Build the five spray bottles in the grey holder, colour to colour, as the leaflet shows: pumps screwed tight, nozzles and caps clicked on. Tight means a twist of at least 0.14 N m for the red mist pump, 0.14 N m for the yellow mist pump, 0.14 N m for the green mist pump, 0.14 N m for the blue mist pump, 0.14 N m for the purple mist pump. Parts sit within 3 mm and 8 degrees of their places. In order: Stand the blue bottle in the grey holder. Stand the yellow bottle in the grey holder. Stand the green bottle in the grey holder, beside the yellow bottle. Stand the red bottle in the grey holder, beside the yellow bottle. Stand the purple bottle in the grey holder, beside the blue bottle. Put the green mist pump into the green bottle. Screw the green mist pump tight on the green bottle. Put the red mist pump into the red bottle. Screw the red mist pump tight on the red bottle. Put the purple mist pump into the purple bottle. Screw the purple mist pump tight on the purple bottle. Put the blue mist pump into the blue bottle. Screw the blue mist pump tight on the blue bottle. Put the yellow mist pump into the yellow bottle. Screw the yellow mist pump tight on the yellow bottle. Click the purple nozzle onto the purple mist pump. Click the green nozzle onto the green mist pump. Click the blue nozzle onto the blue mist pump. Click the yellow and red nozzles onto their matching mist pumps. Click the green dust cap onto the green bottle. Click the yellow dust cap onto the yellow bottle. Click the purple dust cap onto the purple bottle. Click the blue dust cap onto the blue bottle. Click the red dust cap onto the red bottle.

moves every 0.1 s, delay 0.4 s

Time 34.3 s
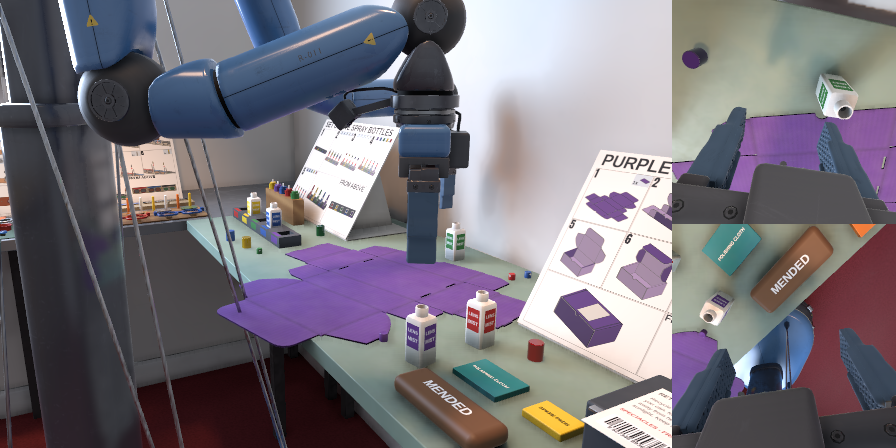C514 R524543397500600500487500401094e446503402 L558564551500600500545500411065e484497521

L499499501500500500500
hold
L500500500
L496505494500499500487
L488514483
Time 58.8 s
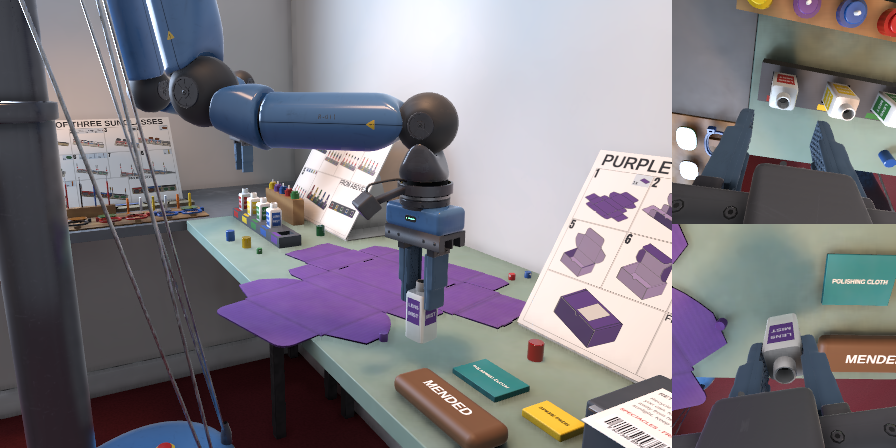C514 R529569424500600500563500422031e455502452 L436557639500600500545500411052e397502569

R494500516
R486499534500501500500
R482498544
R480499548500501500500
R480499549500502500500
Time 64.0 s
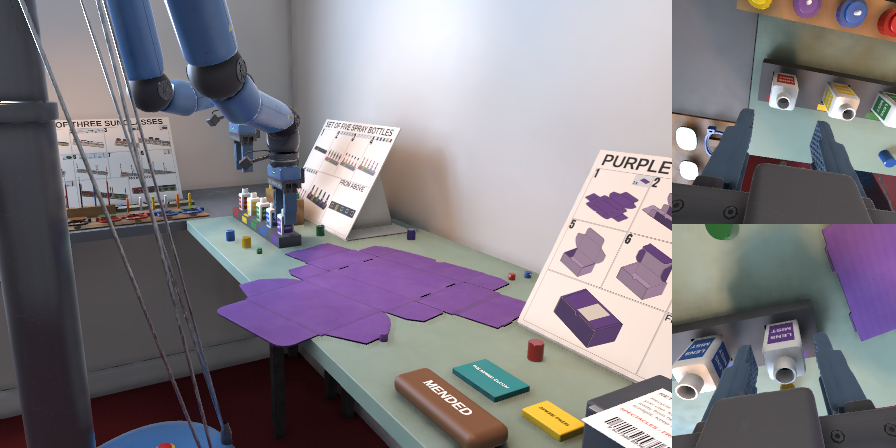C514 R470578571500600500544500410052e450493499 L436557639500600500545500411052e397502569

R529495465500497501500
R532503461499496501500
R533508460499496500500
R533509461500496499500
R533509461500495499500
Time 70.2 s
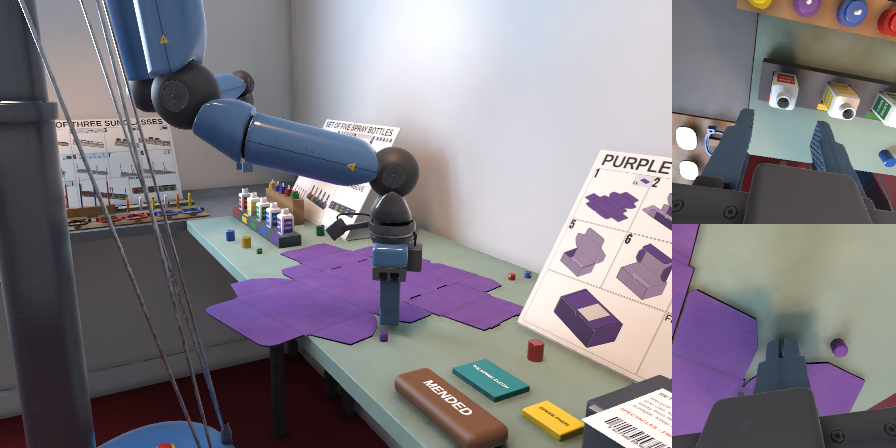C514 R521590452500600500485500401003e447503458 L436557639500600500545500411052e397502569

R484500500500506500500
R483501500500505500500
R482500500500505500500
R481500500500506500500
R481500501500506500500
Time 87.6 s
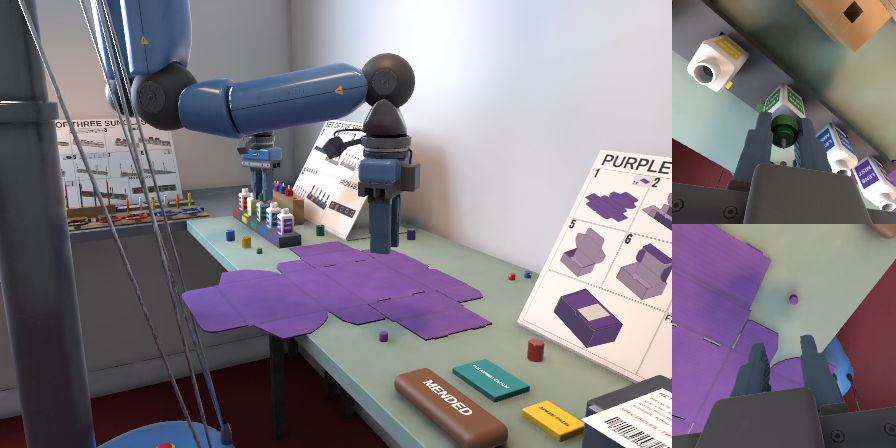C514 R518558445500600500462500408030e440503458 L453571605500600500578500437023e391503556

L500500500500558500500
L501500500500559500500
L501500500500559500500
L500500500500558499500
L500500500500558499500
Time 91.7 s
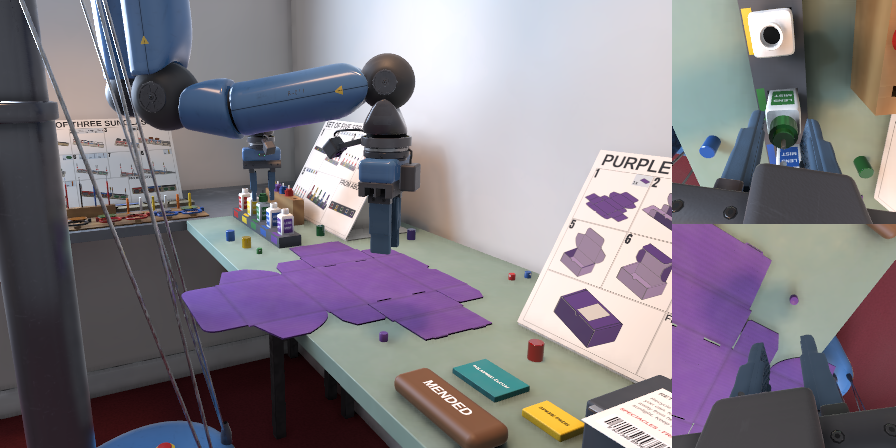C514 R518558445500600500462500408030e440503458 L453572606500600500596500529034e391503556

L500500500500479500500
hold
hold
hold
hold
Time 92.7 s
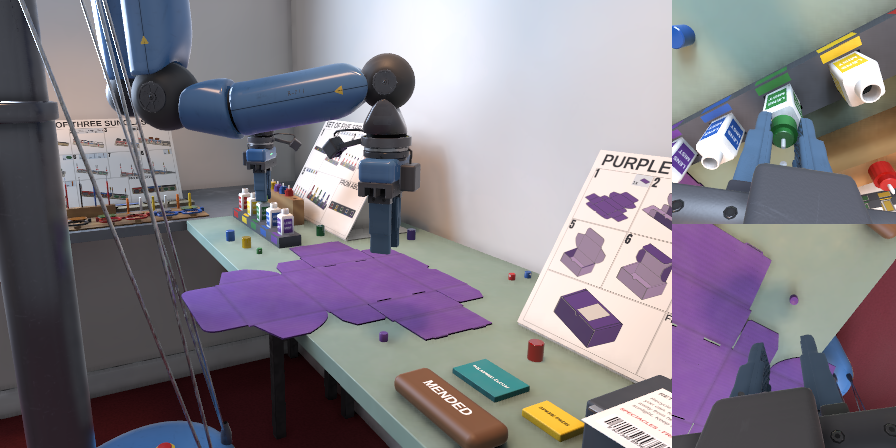C514 R518558445500600500462500408030e440503458 L453572606500600500520500598023e391503556

L500499500500558500500
L500499500500558500500
L500500500500558500500
L500500500500559500500
L500500500500558500500
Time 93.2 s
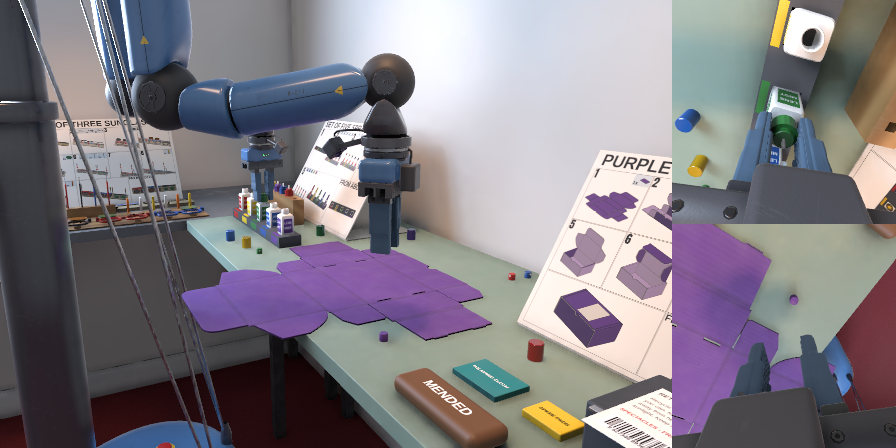C514 R518558445500600500462500408030e440503458 L453572605500600500591500542023e391503556

L500500500501558500500
L500500500501559500500
L500500501500559500500
L500500501500558500500
L500500501501558500500
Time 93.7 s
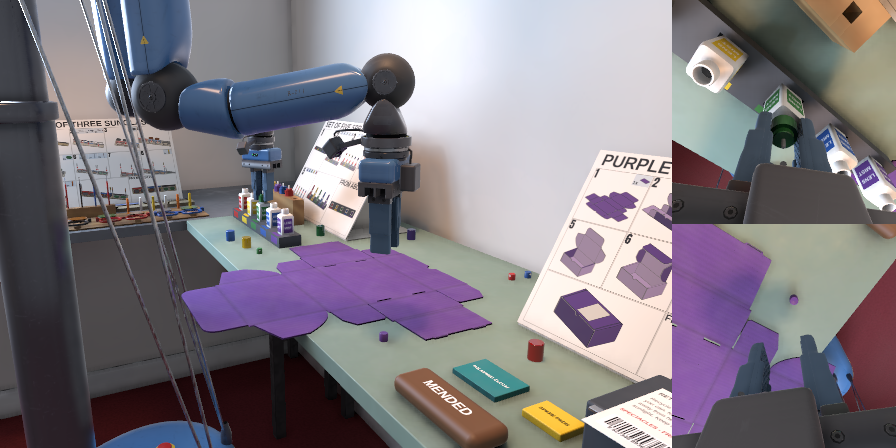C514 R518558445500600500462500408030e440503458 L453572605500600500578499437023e391503556

L500500500501558500500
L500499500501558499500
L500499501501558499500
L500500501501559500500
L500500501501559500500
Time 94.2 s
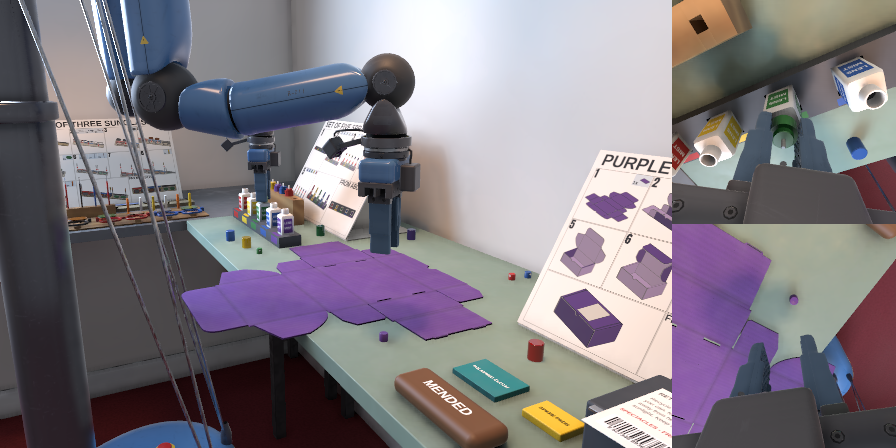C514 R518558445500600500462500408030e440503458 L453572605500600499477499403023e391503556

L500500500500558499500
L501500500500558499500
L501500500500545500500
L500500500500521500500
L500500500
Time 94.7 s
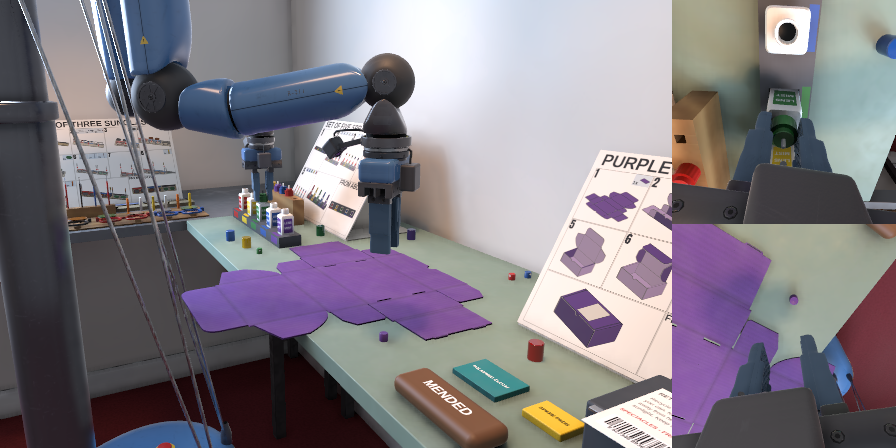C514 R518558445500600500462500408030e440503458 L453572605500600500402500479023e391503556

hold
hold
L500499500500500499514
L500499500500500499511
hold
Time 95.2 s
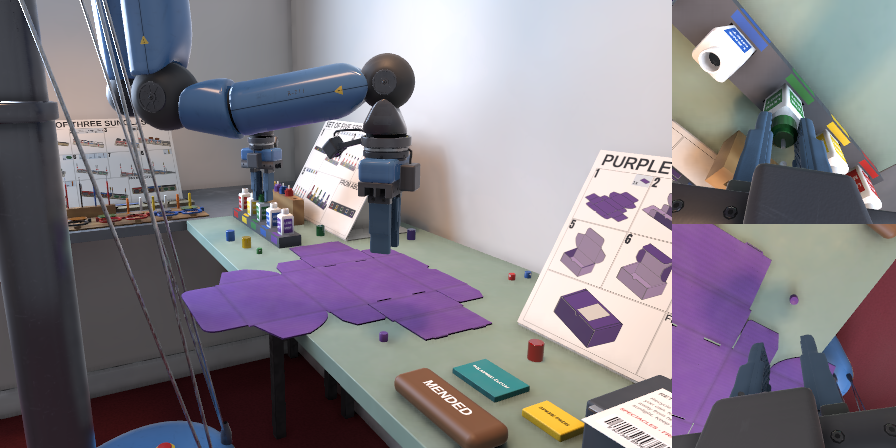C514 R518558445500600500462500408030e440503458 L453572605500600500409500541023e391503556

L501500500
hold
hold
L499500500500487500500
L499500500500463500500
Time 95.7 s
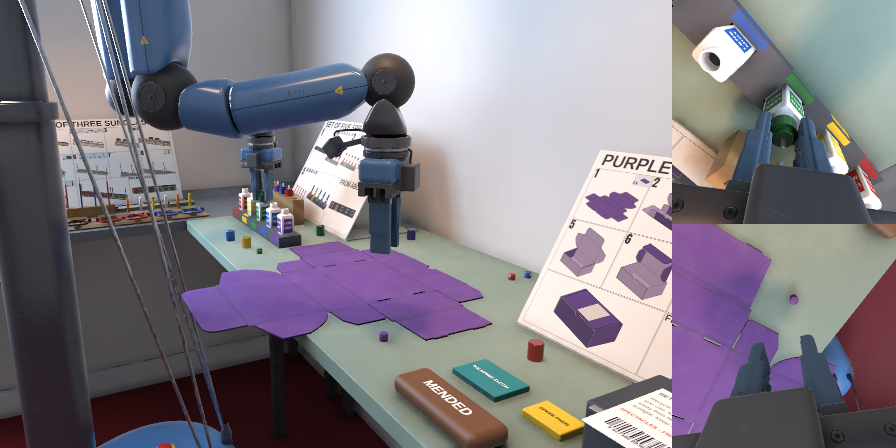C514 R518558445500600500462500408030e440503458 L453572605500600500409501541031e391503556

L500500500500447500500
L500499500500443500500
L500499500500442500500
L500500500500442500500
L500500500499442500500
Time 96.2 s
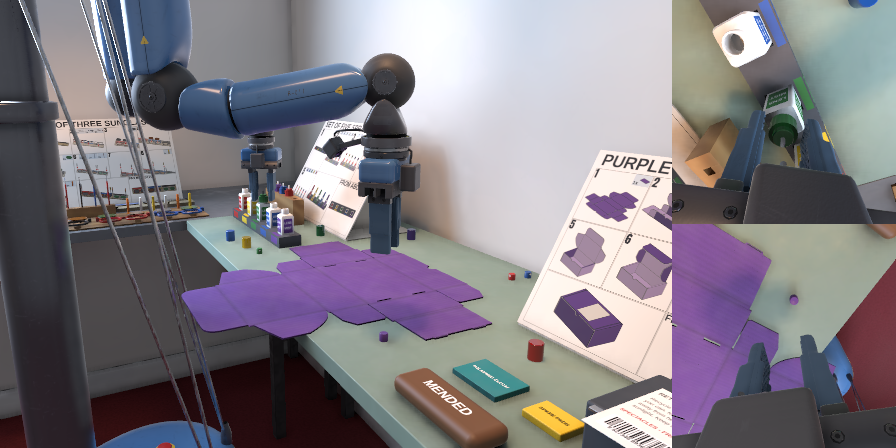C514 R518558445500600500462500408030e440503458 L453572606501600500400501505034e391503556

L500500500499442500500
L500500500500442501500
L500500500500442501500
L500499500500441500500
L500500500500441500500
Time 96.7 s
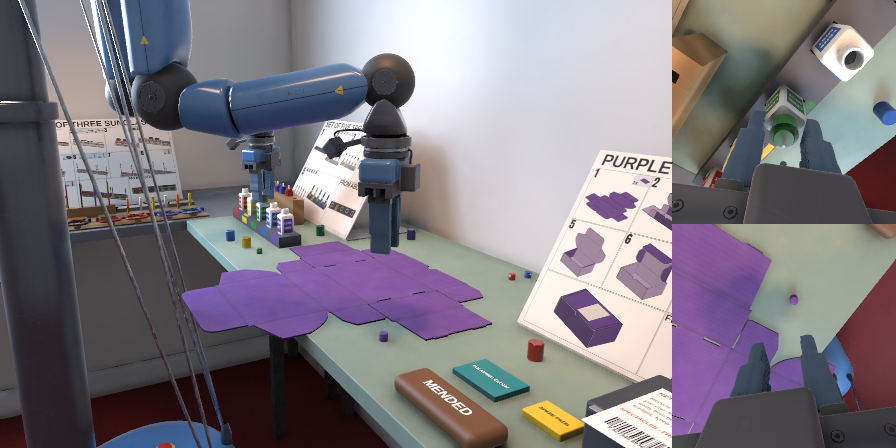C514 R518558445500600500462500408030e440503458 L453572606501600500452500412034e391503556

L499500499500442500500
L500500500500442500500
L500500500500442500500
L500499500500442499500
L500499500500442499500
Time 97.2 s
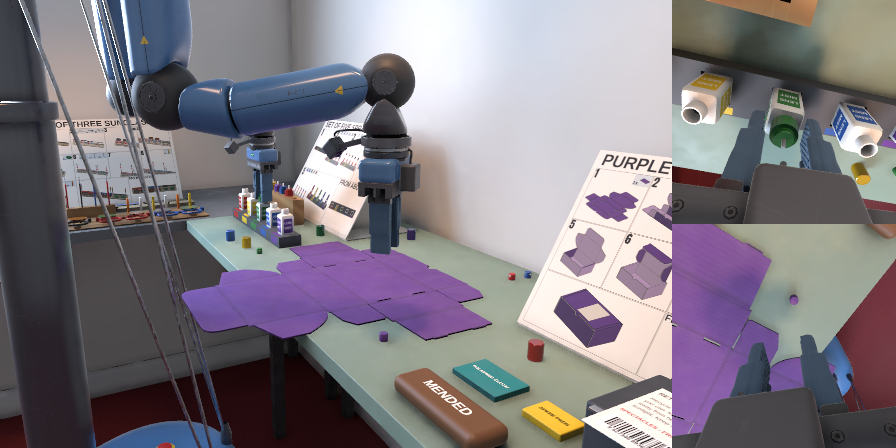C514 R518558445500600500462500408030e440503458 L453572606500600500559500419034e391503556

L500500500500442500500
L500500500500456500466
L500500500500479500500
hold
hold
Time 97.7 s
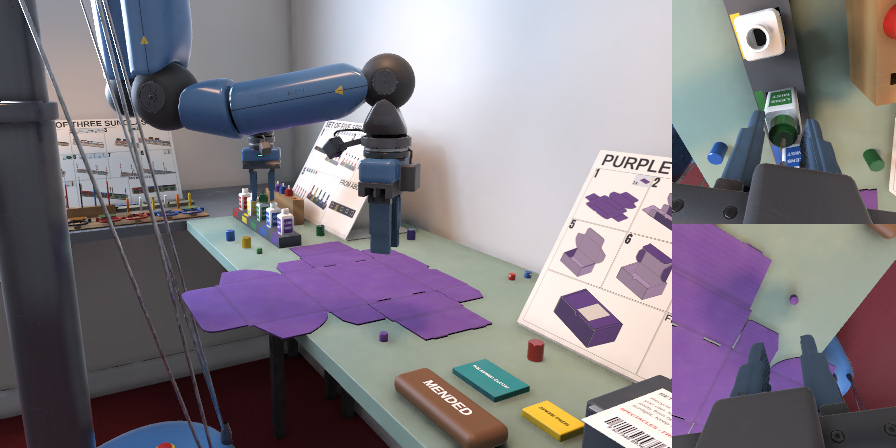C514 R518558445500600500462500408030e440503458 L453572606500600500598500518034e391503556

hold
hold
hold
hold
L500500500500513500500
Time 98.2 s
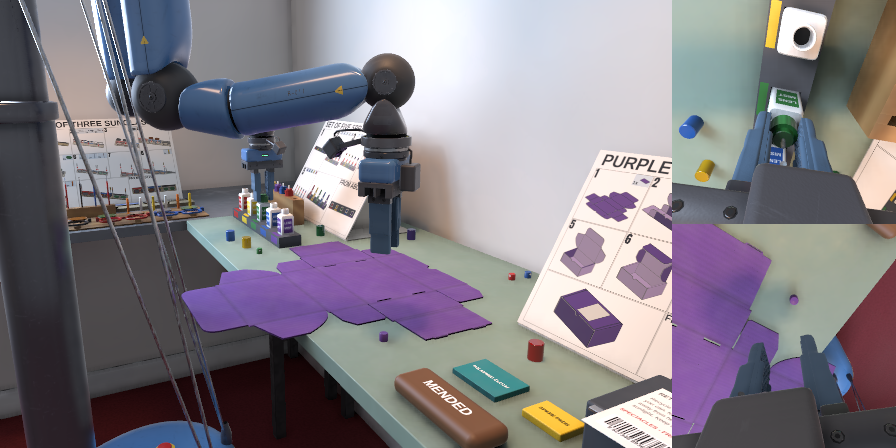C514 R518558445500600500462500408030e440503458 L453572606500600500589500546023e391503556

L500500500500537500500
L500500500500553500500
L500500500500558500500
L500500500500558500500
L500500500500558500500
L500500500500559500500
L500499500500558500500
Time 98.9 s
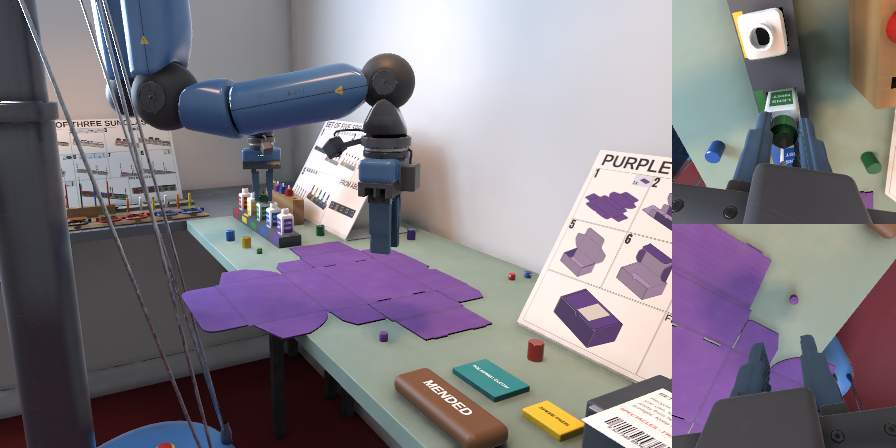C514 R518558445500600500462500408030e440503458 L453572605500600500600500499023e391503556

L499499500500558500500
L500500500501558500500
L500500500501558500500
L500500501501558500500
L500500501500558500500
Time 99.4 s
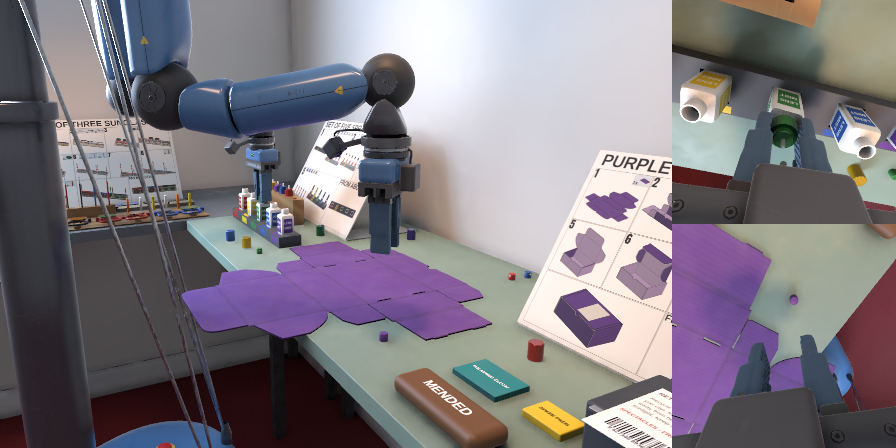C514 R518558445500600500462500408030e440503458 L453572605500600500542499409023e391503556

L500500501500559500500
L500500500501558499500
L500500500501556499500
L500499500501550500500
L500499501500542500500
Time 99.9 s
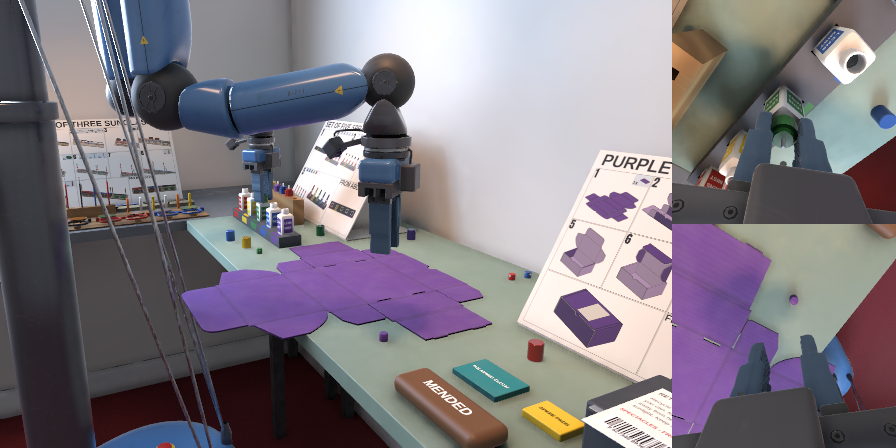C514 R518558445500600500462500408030e440503458 L453572605500600499437500423023e391503556

L500499501500534500500
L500499500500525499500
L500499499500518499500
L500499500500511500500
L500500500500507500500
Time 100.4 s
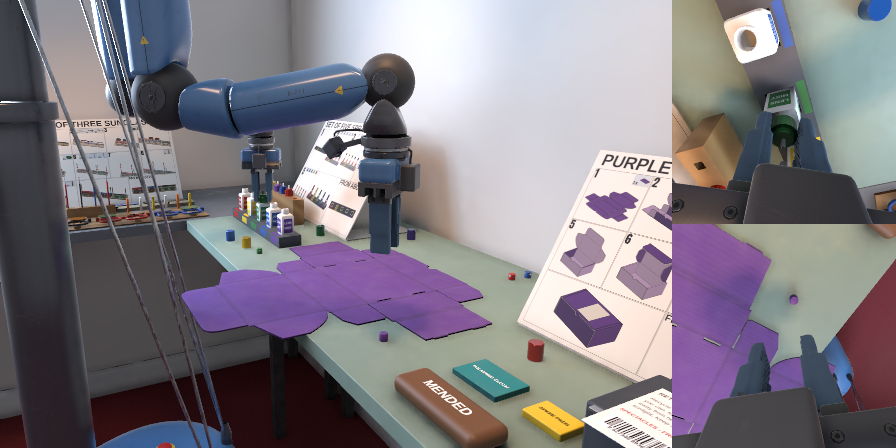C514 R518558445500600500462500408030e440503458 L453572605500600499400500510023e391503556

L500500500500505500500
L500500500500503500500
hold
hold
L500500499500501500516
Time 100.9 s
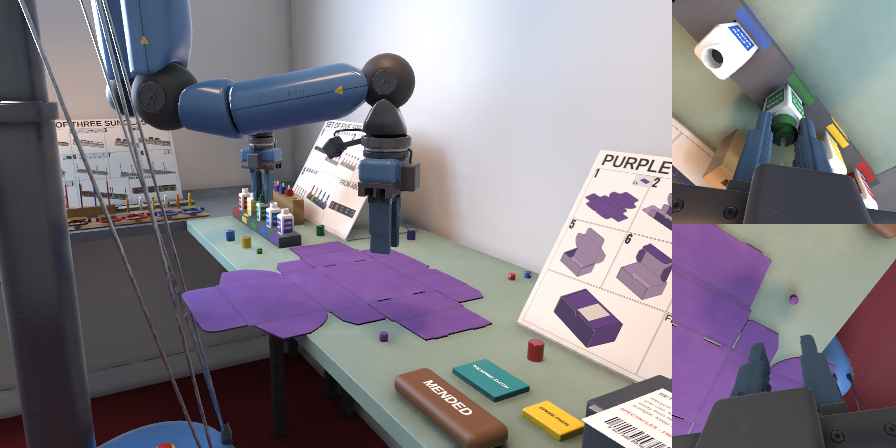C514 R518558445500600500462500408030e440503458 L453572606500600500408501539023e391503556

hold
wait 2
L500499500
hold
L500491501500499500500
L500475501500498500500
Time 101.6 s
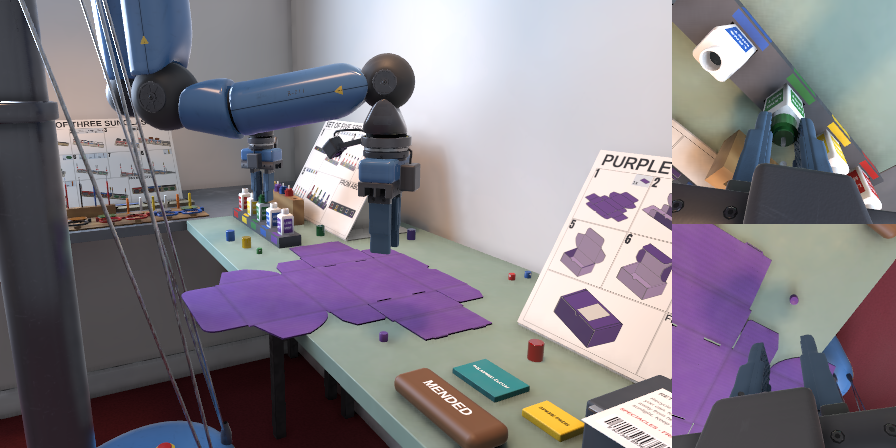C514 R518558445500600500462500408030e440503458 L453572605500600500409500541030e391503556

L506470511500488500500
L516479528500472500500
L523489539500461500500
L525496543500455501500
L523501540500459501500
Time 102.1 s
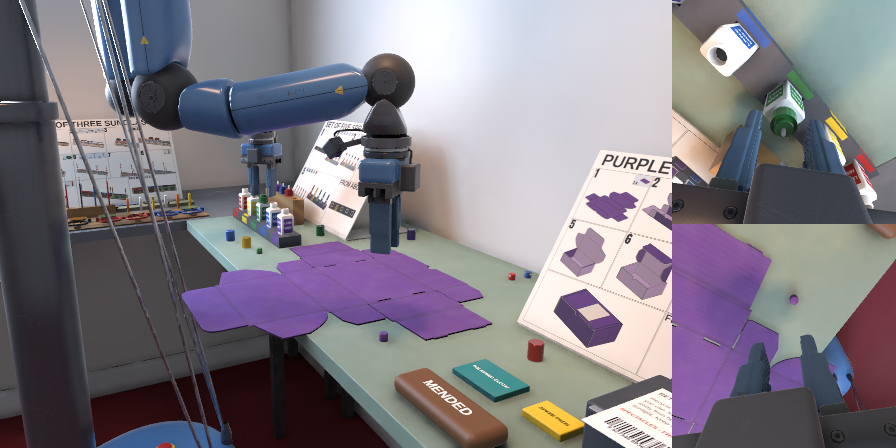C514 R518558445500600500462500408030e440503458 L453567606500600500408500540039e391503556

L519505533500469500500
L512506522500480499500
L505502508
L501499500501498500500
L500499499
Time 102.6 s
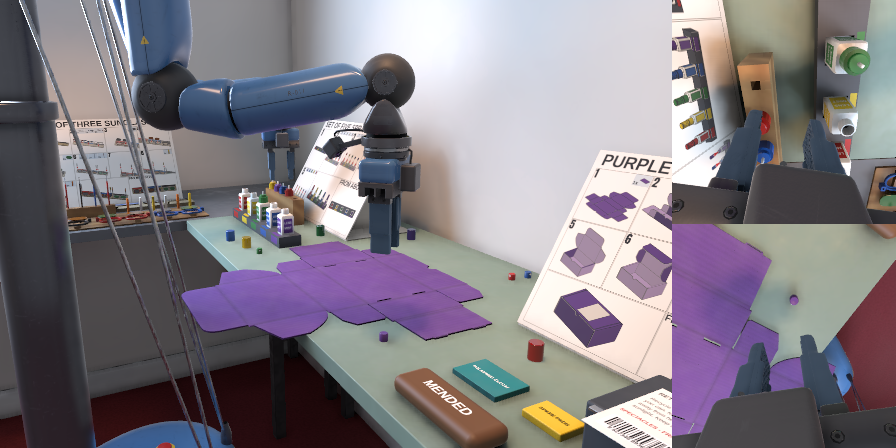C514 R519558445500600500462500408030e440503458 L465561625500600500404500472039e406500570

hold
L499507500
L499520500
L499525500
L499521500
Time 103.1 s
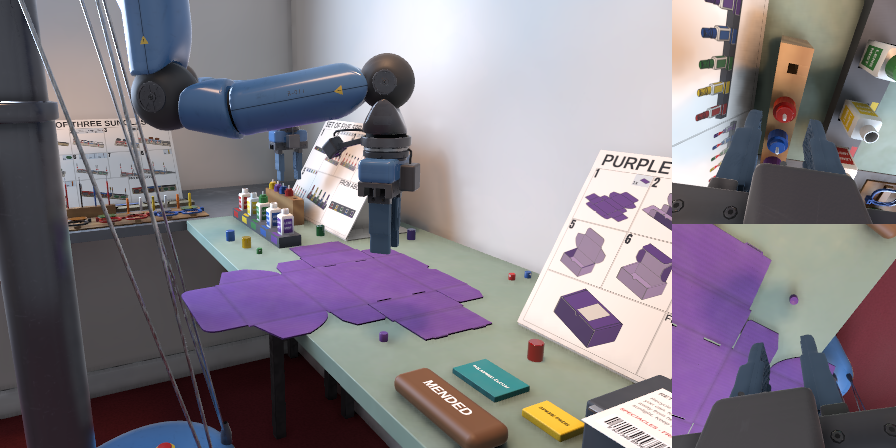C514 R518558445500600500462500408030e440503458 L468563631500600500411500454039e411498575

L499513500
L500505500
hold
hold
L500500500500500500461
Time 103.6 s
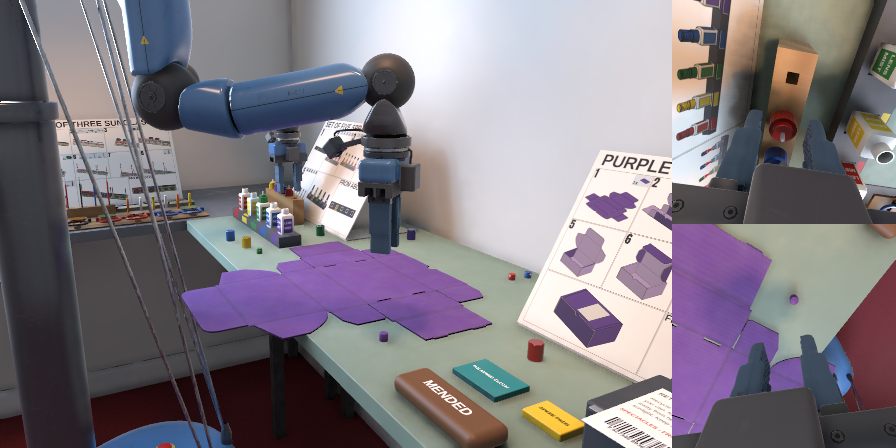C514 R518558445500600500462500408030e440503458 L467572631500600500411500455039e411498576

hold
hold
hold
hold
hold
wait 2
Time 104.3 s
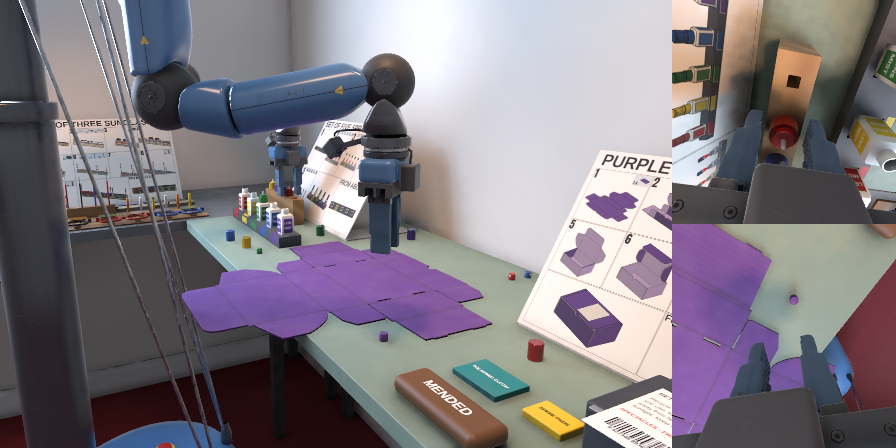C514 R518558445500600500462500408030e440503458 L468573631500600500411500455033e412498576

L499493500
L499481500
L500471500
L500468499
L500469499
L500471500
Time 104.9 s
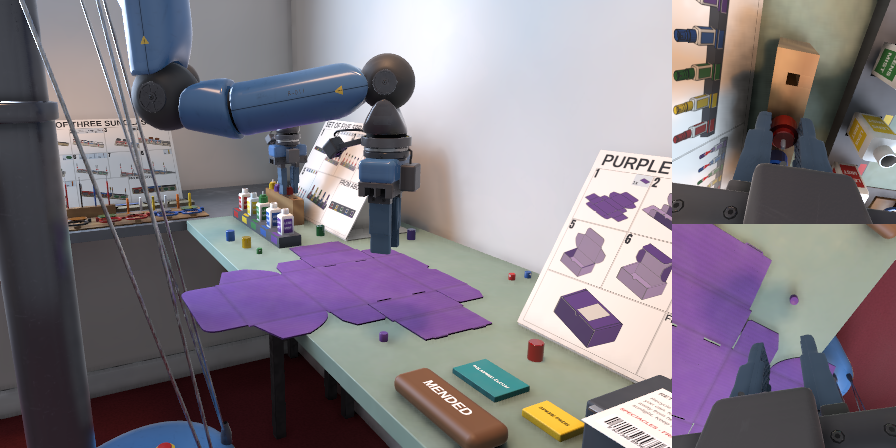C514 R518558445500600500462500408030e440503458 L467571631500600500411500455023e411498576

L500479500
L500491500
hold
hold
hold
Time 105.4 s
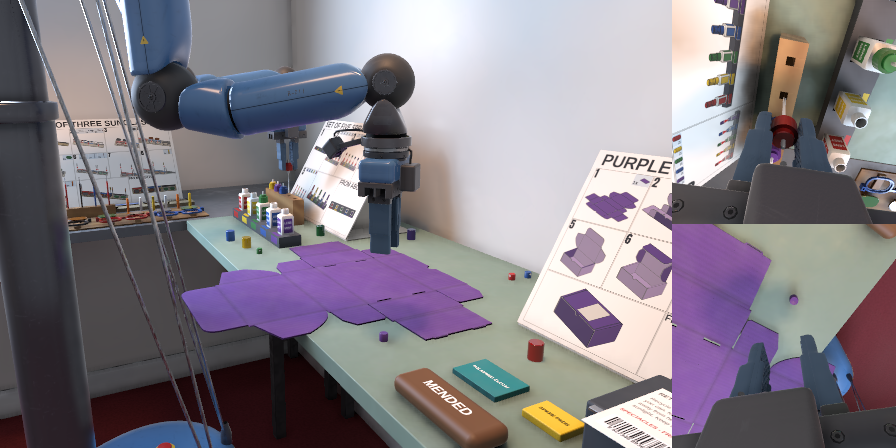C514 R518558445500600500462500408030e440503458 L467554631500600500411501455023e410498575

hold
L496495502500484500500
L491491503500466500500
L487492503500456500500
L486495503500452500500
L487496503500450500500
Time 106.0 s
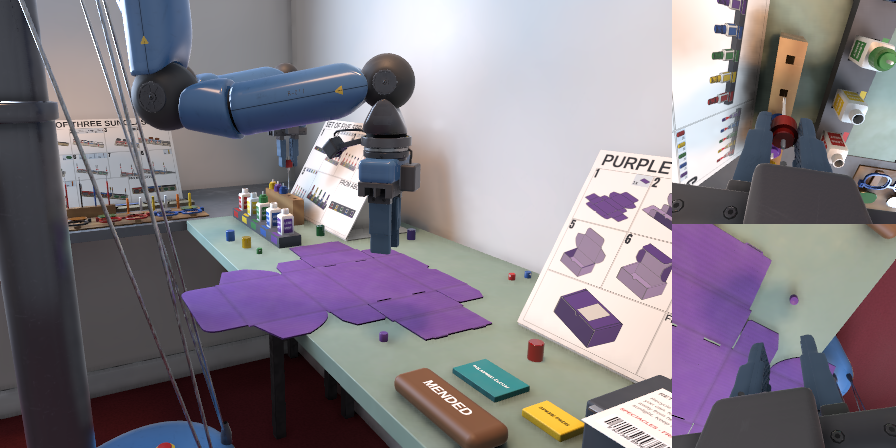C514 R518558445500600500462500408030e440503458 L467553631500600500412500452023e410498575

L488497504499449500500
L489498504499449500500
L489498503500450501500
L489498503500450501500
L490499503500450500500
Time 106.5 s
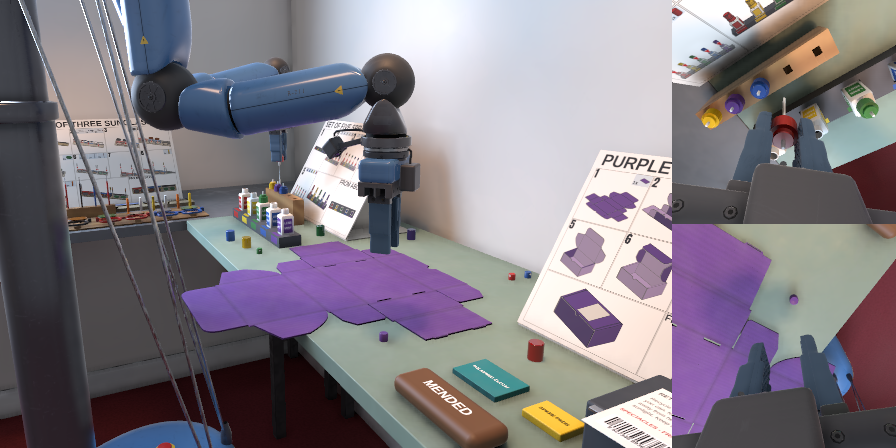C514 R518558445500600500462500408030e440503458 L460550633500600500482500402023e407499574

L490499502500450500500
L490499502500449500500
L490499503500449500500
L490499503500449500500
L490499503500449500500
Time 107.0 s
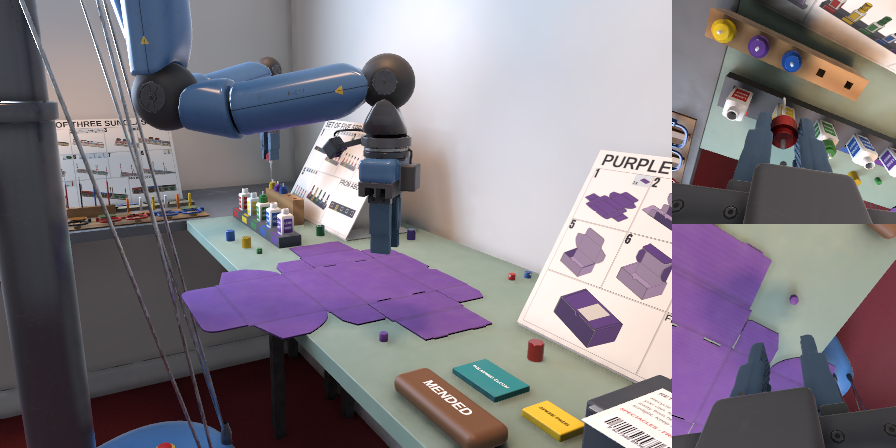C514 R518558445500600500462500408030e440503458 L455549634500600500571500430023e405500573

L490499503500450500500
L490499502500450500500
L489499502500449500500
L489499503500449500500
L489500503500450500500
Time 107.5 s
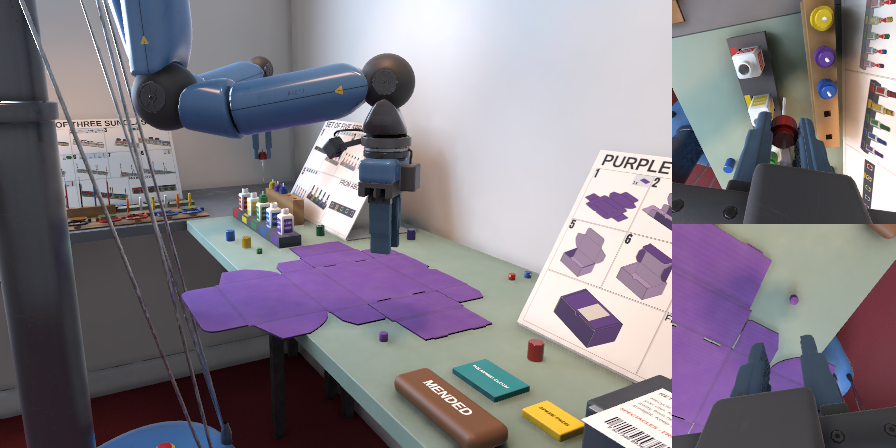C514 R518558445500600500462500408030e440503458 L449548636500600500598500521023e402500572

L488500503500449500500
L488500503500449500500
L487500504500450501500
L487502504500451501500
L489505503500456500500
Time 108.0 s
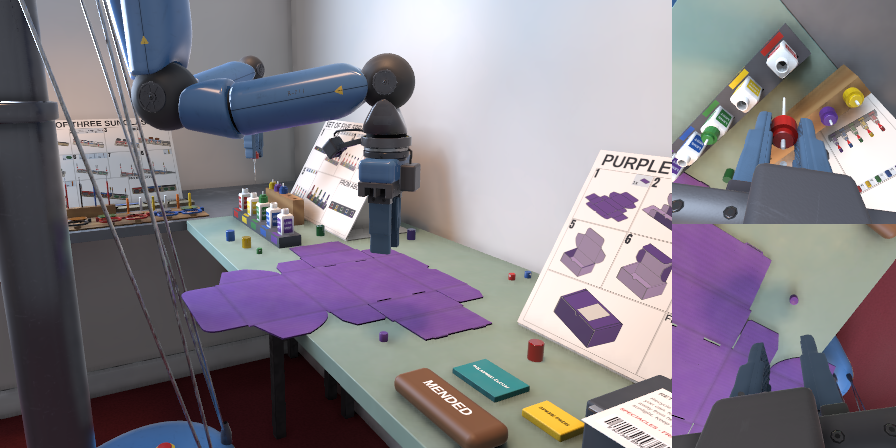C514 R518558445500600500462500408030e440503458 L443548638500600500538500593023e400501571

L493508502500464500500
L497506501500479500500
hold
hold
hold
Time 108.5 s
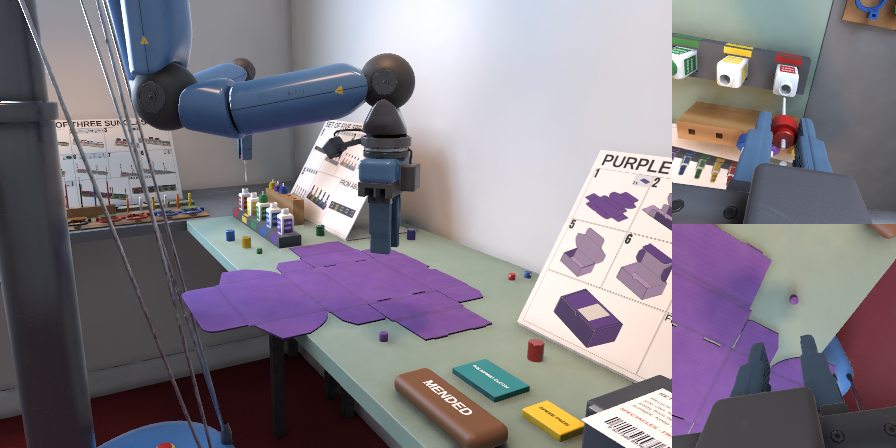C514 R518558445500600500462500408030e440503458 L436550639500600500450500587023e398501570

L500512499500500500500
L500524498
L500527499
L500524500
L500515500
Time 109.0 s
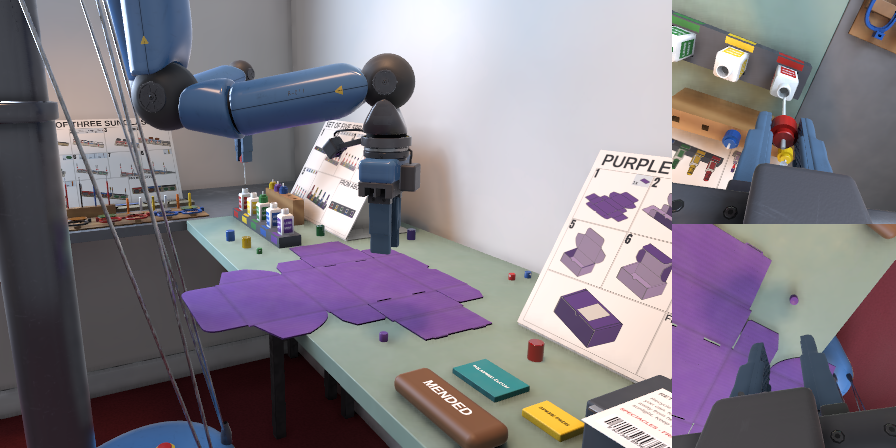C514 R518558445500600500462500408030e440503458 L436552640500600500440500580023e398501570

hold
hold
hold
L499509500
L499517500
